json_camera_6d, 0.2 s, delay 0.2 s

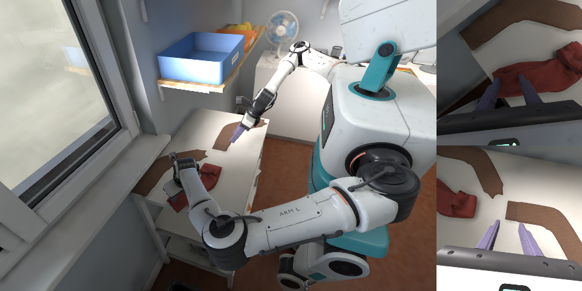R 80 -45 1047, -42 56 71, 32 -64 70, 50. L -158 203 882, -22 51 83, 76 -45 48, 51. Base. Camera 1545, -2 -75 -66
{"right": {"position": [0.080, -0.045, 1.047], "rotation": [-0.848, -0.523, -0.084, 0.324, -0.639, 0.698], "gripper": 0.050}, "left": {"position": [-0.158, 0.203, 0.882], "rotation": [-0.619, -0.730, 0.291, 0.755, -0.450, 0.476], "gripper": 0.051}, "base": [0.000, 0.000, 0.000]}

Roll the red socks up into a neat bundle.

{"right": {"position": [0.080, -0.045, 1.047], "rotation": [-0.848, -0.523, -0.084, 0.324, -0.638, 0.698], "gripper": 0.050}, "left": {"position": [-0.163, 0.201, 0.894], "rotation": [-0.619, -0.730, 0.290, 0.755, -0.450, 0.477], "gripper": 0.051}, "base": [0.000, 0.000, 0.000]}
